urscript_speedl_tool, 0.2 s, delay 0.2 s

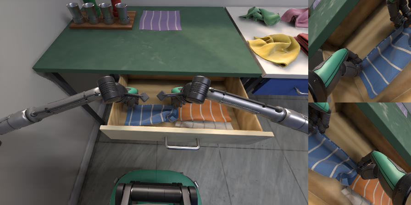R 92 482 273, -1 98 -18, -14 17 97, 0, tips 15 46 122, 21 55 126, 4 52 124, -13 49 122, -27 51 110. L -101 490 279, -1 98 -18, -22 -18 -96, 0, tips 16 -48 121, 22 -57 125, 4 -55 124, -12 -52 122, -28 -54 110. Base. Camera 1152, -1 85 52, 100 1 0

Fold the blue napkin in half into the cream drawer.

speedl(in_tool([0.003, -0.012, -0.016, 0.00, 0.00, 0.00]), a=5) # right
rq_move(255) # right
set_thumb([0.000, 0.000, 0.000]) # right
set_index([0.000, 0.000, 0.000]) # right
set_middle([0.000, 0.000, 0.000]) # right
set_ring([0.000, 0.000, 0.000]) # right
set_little([0.000, 0.000, 0.000]) # right
speedl(in_tool([0.005, 0.012, -0.021, 0.00, 0.00, 0.00]), a=5) # left
rq_move(255) # left
set_thumb([0.000, 0.000, 0.000]) # left
set_index([0.000, 0.000, 0.000]) # left
set_middle([0.000, 0.000, 0.000]) # left
set_ring([0.000, 0.000, 0.000]) # left
set_little([0.000, 0.000, 0.000]) # left
set_base([0.000, 0.000, 0.00])
